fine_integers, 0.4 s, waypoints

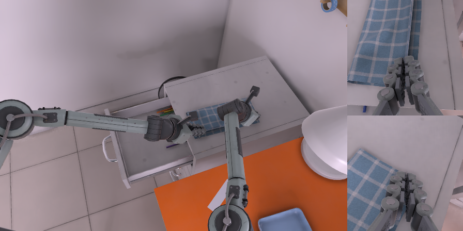R 889 -250 141, 59 -32 -74, -48 -88 0, 2. L 742 -93 144, 59 -40 -70, -56 -83 1, 2. Camera 296 -208 962, 48 24 -85, 43 -90 -1
88895,-25038,14125,26845,-6925,10455,187,74196,-9250,14394,25843,-7852,10830,151

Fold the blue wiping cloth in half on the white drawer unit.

88948,-25502,14636,26777,-6923,10518,47,74114,-9112,14531,25908,-7858,10763,0
